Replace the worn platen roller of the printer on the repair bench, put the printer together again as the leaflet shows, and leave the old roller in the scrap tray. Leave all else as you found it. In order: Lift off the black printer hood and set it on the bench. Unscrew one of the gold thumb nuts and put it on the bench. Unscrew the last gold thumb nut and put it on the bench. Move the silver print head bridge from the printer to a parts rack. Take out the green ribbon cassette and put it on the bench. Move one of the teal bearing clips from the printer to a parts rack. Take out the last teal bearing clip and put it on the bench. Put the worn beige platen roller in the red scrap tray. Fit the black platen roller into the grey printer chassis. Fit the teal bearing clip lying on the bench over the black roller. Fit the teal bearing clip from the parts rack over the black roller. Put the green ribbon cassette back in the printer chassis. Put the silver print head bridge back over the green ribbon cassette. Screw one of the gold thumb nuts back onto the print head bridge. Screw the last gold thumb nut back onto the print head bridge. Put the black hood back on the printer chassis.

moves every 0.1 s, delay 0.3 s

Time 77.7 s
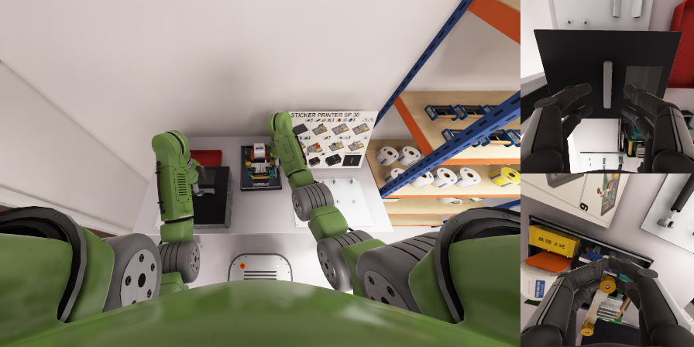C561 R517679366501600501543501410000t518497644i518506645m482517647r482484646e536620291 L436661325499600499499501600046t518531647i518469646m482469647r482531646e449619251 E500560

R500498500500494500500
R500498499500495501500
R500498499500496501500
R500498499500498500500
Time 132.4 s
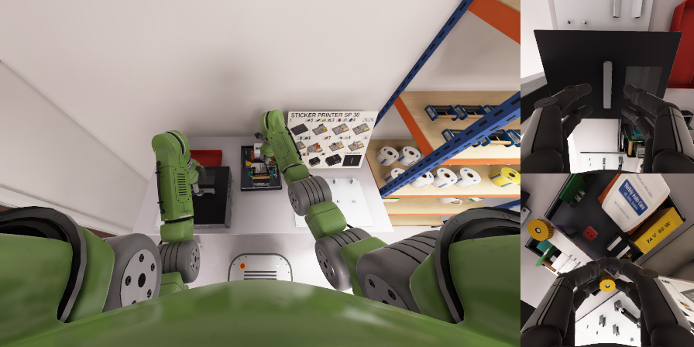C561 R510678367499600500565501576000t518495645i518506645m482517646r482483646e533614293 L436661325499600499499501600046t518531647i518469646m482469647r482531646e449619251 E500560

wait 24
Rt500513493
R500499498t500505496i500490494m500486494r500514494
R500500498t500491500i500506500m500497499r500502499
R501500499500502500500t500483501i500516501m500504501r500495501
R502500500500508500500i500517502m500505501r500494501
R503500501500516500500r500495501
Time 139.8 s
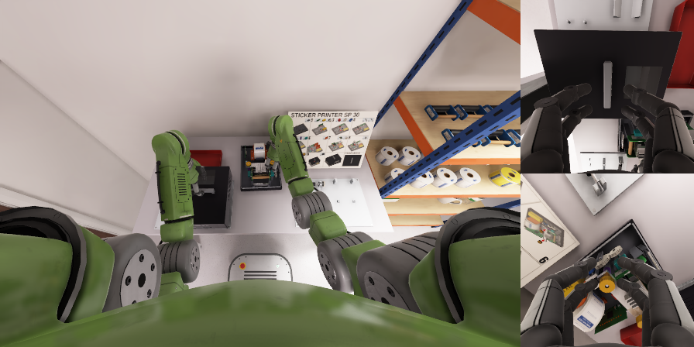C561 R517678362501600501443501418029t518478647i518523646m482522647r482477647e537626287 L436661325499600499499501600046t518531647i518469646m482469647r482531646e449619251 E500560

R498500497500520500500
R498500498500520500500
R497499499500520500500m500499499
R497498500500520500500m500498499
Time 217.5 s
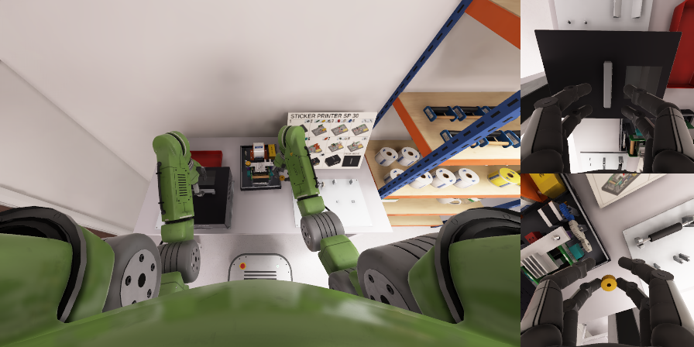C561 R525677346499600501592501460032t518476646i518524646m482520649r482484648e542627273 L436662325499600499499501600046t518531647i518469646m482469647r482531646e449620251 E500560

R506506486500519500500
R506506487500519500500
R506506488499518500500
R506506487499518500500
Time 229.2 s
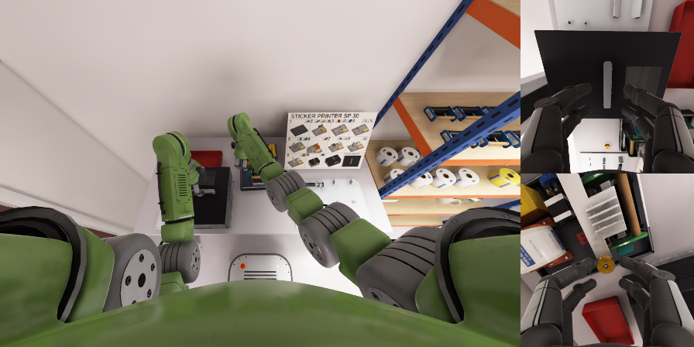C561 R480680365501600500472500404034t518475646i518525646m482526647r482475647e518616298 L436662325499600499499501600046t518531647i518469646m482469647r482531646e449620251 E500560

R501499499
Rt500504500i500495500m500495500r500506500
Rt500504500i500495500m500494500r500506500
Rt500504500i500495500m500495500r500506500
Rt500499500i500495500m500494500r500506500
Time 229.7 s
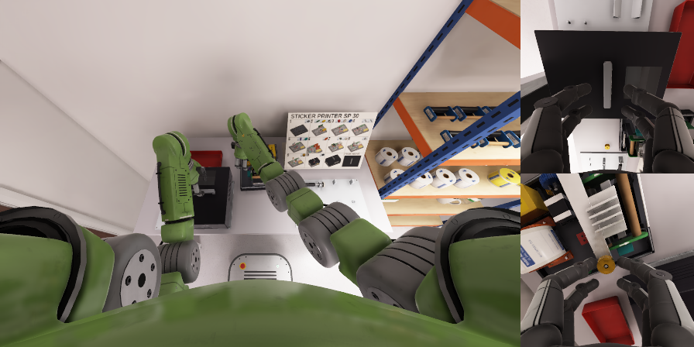C561 R479681365501600500472500404027t518478646i518521646m482522647r482479647e518616298 L436662325499600499499501600046t518531647i518469646m482469647r482531646e449620251 E500560

Ri500499500m500494500r500506500
Rm500494500r500506500
Ri500501500m500494500r500506500
Rm500494499r500506499
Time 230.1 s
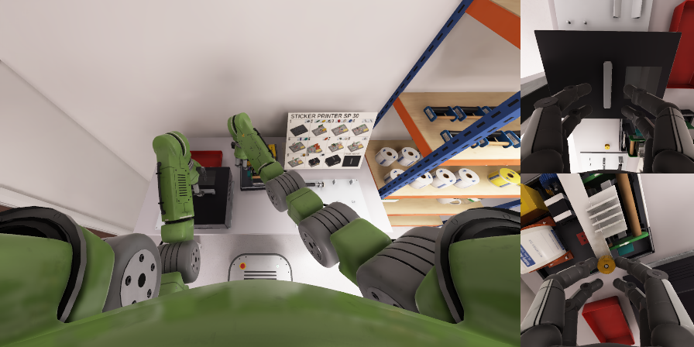C561 R479681365501600500472500404022t518479647i518518647m482515647r482486647e518615298 L436662325499600499499501600046t518531647i518469646m482469647r482531646e449620251 E500560

Rm500494499r500505499
Ri500498499m500499499r500502499
Rt500515494i500477490m500480489r500521488
Rt500529486i500459476m500463474r500538473
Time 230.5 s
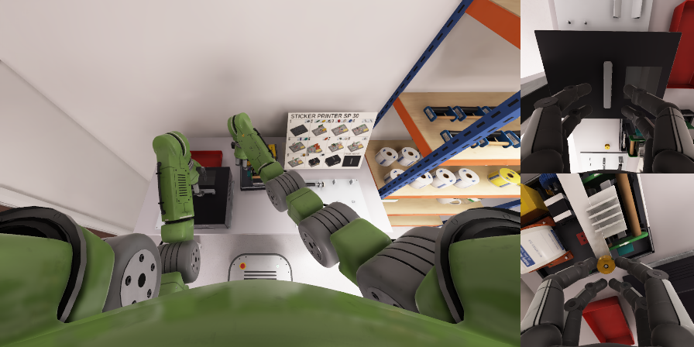C561 R479681365501600500472500404024t518479646i518519647m482508647r482493647e518615298 L436662325499600499499501600046t518531647i518469646m482469647r482531646e449620251 E500560

Rt500537478i500451462m500454459r500546458
Ri500452463m500455460r500545459
hold
Rt500535479m500456461
hold
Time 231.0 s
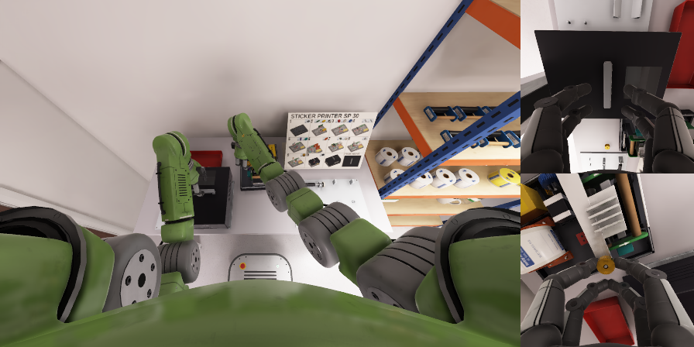C561 R480681365501600500472500404017t518482645i518515646m482505645r482497645e518616298 L436662325499600499499501600046t518531647i518469646m482469647r482531646e449620251 E500560

R501498499501500500500
hold
hold
hold
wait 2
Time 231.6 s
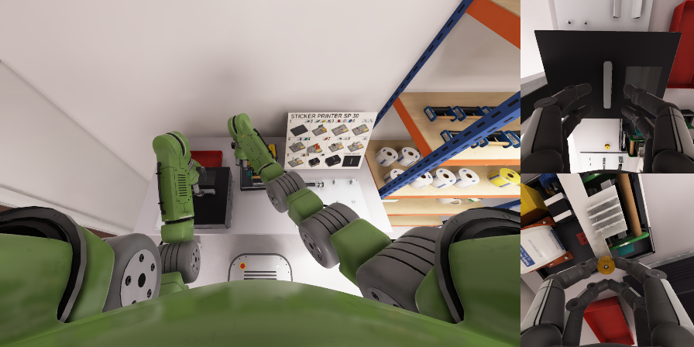C561 R480681365501600501472501404017t518482645i518515646m482505645r482497645e518616297 L436662325499600499499501600046t518531647i518469646m482469647r482531646e449620251 E500560

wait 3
R500498499500498500500
R500498499500495500500
R500498498500492500500
R500497498500491500500
R500497498500490500500
R500497497501490500500
R500497497501490500500
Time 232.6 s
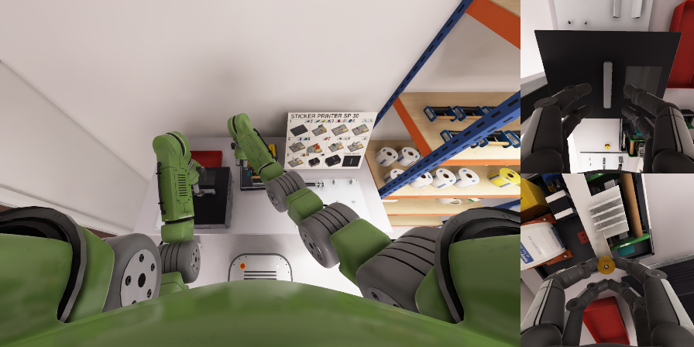C561 R479681365501600500478501403017t518482645i518515646m482505645r482497645e518616298 L436662325499600499499501600046t518531647i518469646m482469647r482531646e449620251 E500560

R500497497500491500500
R501498497500490500500
R501498497500490500500
R501498497500490500500
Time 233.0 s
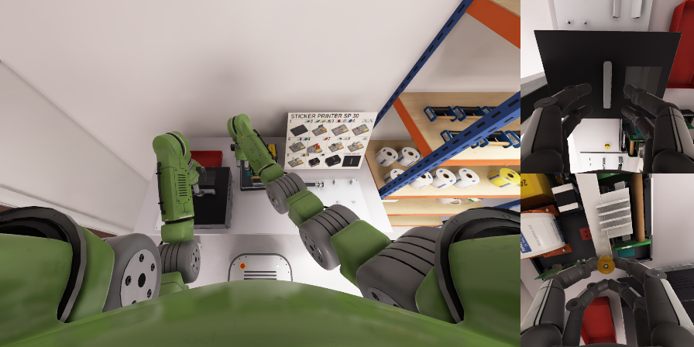C561 R479681364500600501491501400017t519482645i518515646m482505645r482497645e518616296 L436662325499600499499501600046t518531647i518469646m482469647r482531646e449620251 E500560

R501498497500490499500
R501498498500490499500
R501498498500491500500
R501498498501491500500
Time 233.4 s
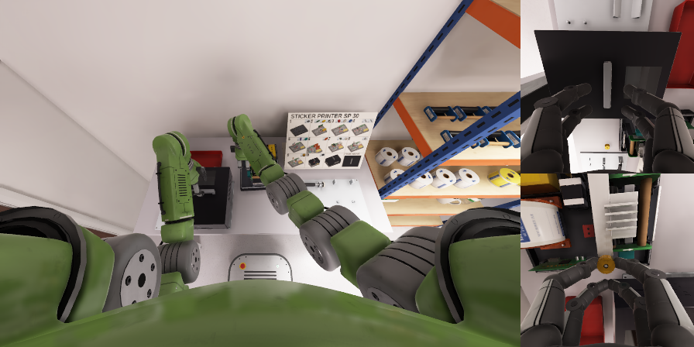C561 R479681363500600501504501400017t519482645i518515646m482505645r482497645e519617296 L436662325499600499499501600046t518531647i518469646m482469647r482531646e449620251 E500560

R501498497501490500500
R501498497500490500500
R501498497500490500500
R501498497500491500500
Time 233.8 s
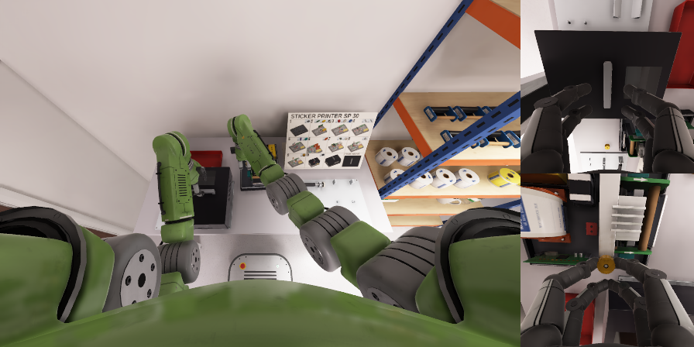C561 R479681363500600501516501401017t519483645i518515646m482505645r482497645e519617296 L436662325499600499499501600046t518531647i518469646m482469647r482531646e449620251 E500560

R501498497500491500500
R501498497500490500500
R501498497501490500500
R501498497501490500500
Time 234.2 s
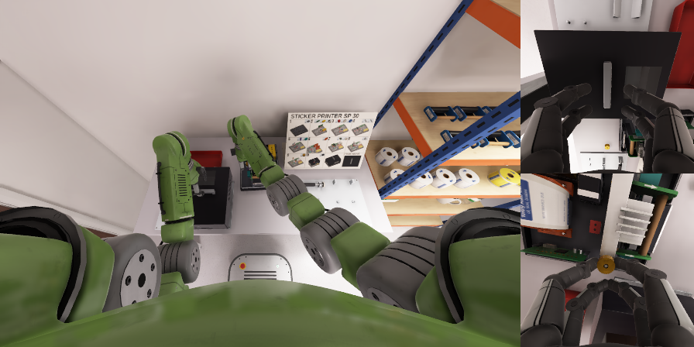C561 R479681362500600501529501404017t519482645i518515646m482505645r482497645e519617295 L436662325499600499499501600046t518531647i518469646m482469647r482531646e449620251 E500560

R501498497500490500500
R501498497500492500500
hold
hold
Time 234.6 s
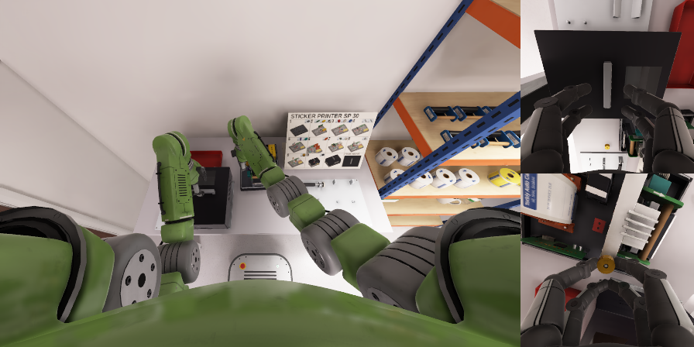C561 R480681362500600502542502409017t519482645i518515646m482505645r482497645e519618294 L436662325499600499499501600046t518531647i518469646m482469647r482531646e449620251 E500560

Rt499527486i501460475m500463473r500536472
Rt500510496i500485494m500486493r500514493
R500498499500500499500t500499500i500500501m500500501r500500501
Rt500499500i500501500m500501500r500499500
R500499499500501499500t500499499i500501499m500501499r500499499
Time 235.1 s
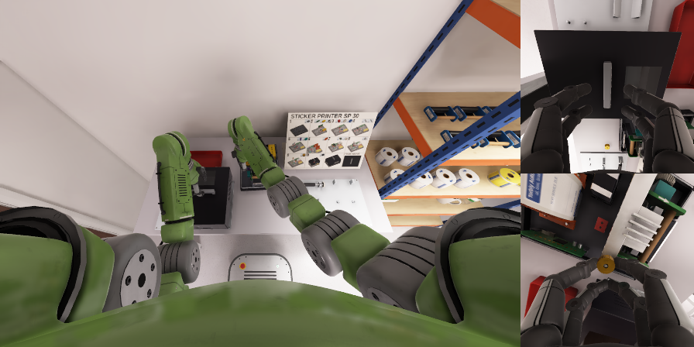C561 R480681361500600501548501412017t519482645i518515646m482506645r482496645e519618294 L436662325499600499499501600046t518531647i518469646m482469647r482531646e449620251 E500560

R501500499500507500500t500498500i500501499m500501499r500499499
R500499500500514500500t500494501i500505500m500506500r500494500
R500499501500518500500t499492501i500506500m500514501r500487501
R500499502500519500500t499494501i500504500m500513501r500485501
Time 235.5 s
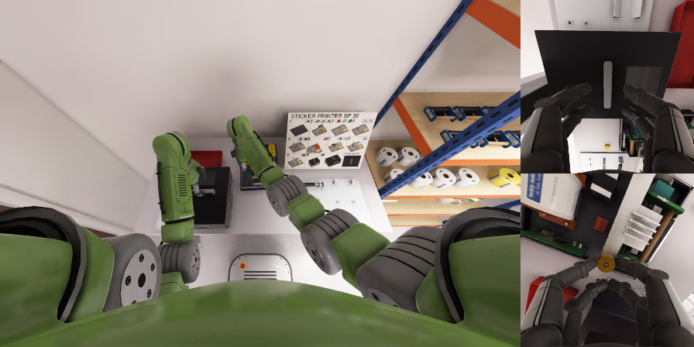C561 R480680362501600501546501411023t519479645i518518646m482508645r482494646e519617295 L436662325499600499499501600046t518531647i518469646m482469647r482531646e449620251 E500560

R501500502500519500500t499499500i500502500m500510500r500488500
R501499502501519500500t500502500m500505500r500493500
R501499502501518500500t500504500
R501499502500518500500
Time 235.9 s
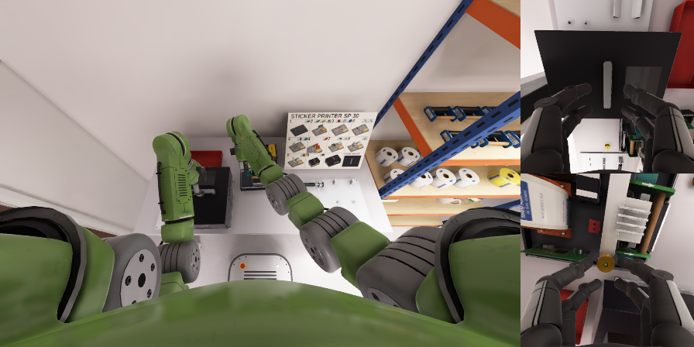C561 R479680363501600501523500403035t518472646i518523646m482520646r482481646e518617296 L436662325499600499499501600046t518531647i518469646m482469647r482531646e449620251 E500560

R501499502500519500500
R501499502500519500500
R501499502500518500500
R502499501500517500500
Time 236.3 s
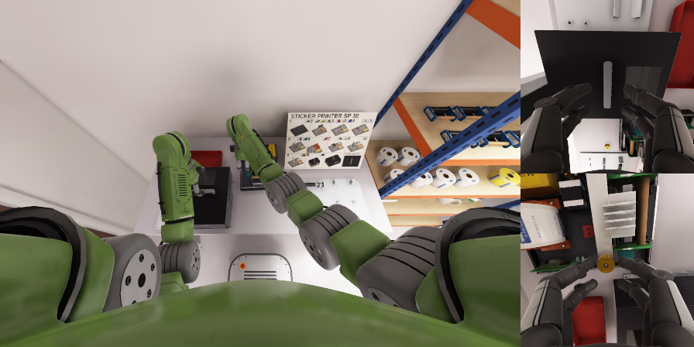C561 R479681364502600501496501400031t518476646i518523646m482523646r482477646e518616297 L436662325499600499499501600046t518531647i518469646m482469647r482531646e449620251 E500560

R502500500500511500500
hold
hold
hold
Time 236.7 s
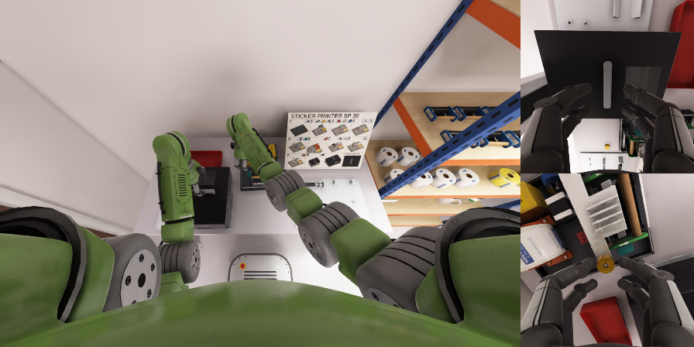C561 R479681365502600500471501404031t518476646i518523646m482524646r482476646e518615298 L436662325499600499499501600046t518531647i518469646m482469647r482531646e449620251 E500560

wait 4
R502500498501500501500
hold
R502500499
hold
hold
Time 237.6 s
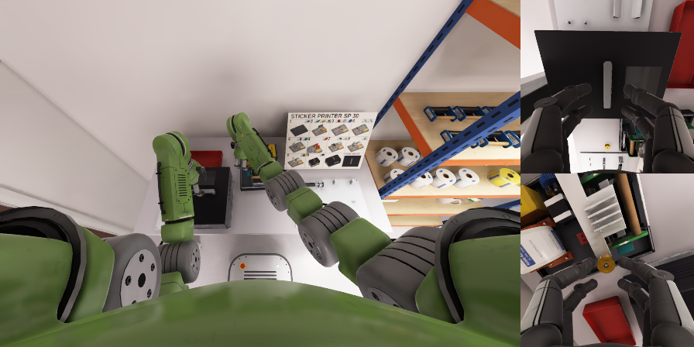C561 R479681365501600501470501404031t518476646i518523646m482524646r482476646e518615298 L436662325499600499499501600046t518531647i518469646m482469647r482531646e449620251 E500560

hold
Rt500504500i500496500m500496500r500504500
hold
Rt500504500i500496500r500504500
Rt500504500i500496500m500496500r500504500
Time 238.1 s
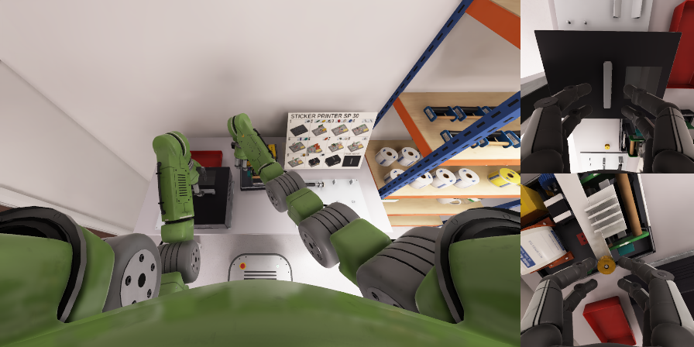C561 R480681365501600501470501404031t518476646i518523646m482523646r482477646e518616297 L436662325499600499499501600046t518531647i518469646m482469647r482531646e449620251 E500560

Rt500499500i500496500r500504500
Rt500499500i500496500m500496500r500504500
Ri500501500m500496500r500504500
Rm500496500r500504500
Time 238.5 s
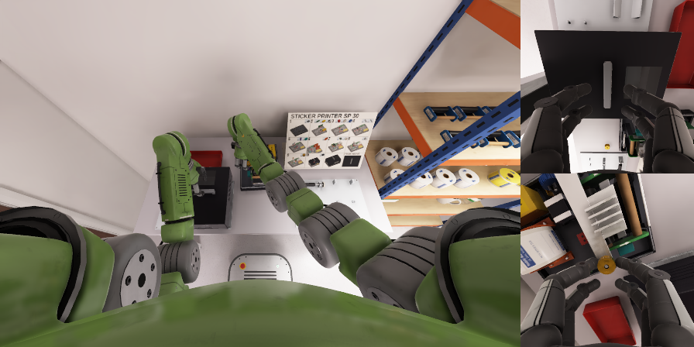C561 R479681365501600501470501404022t518480647i518519646m482519646r482482646e518616297 L436662325499600499499501600046t518531647i518469646m482469647r482531646e449620251 E500560

Rm500496500r500504500
Rm500496500r500504500
Rm500496500r500504500
Rm500496500r500504500
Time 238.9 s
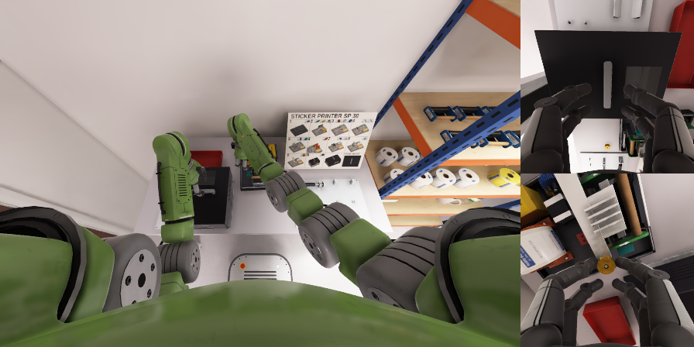C561 R479681365501600501470501404024t518479647i518519647m482514646r482486646e518616298 L436662325499600499499501600046t518531647i518469646m482469647r482531646e449620251 E500560

Rm500496500r500504500
Rm500496500r500505500
Rm500496500r500505500
Rt500501500i500498500m500499500r500501500
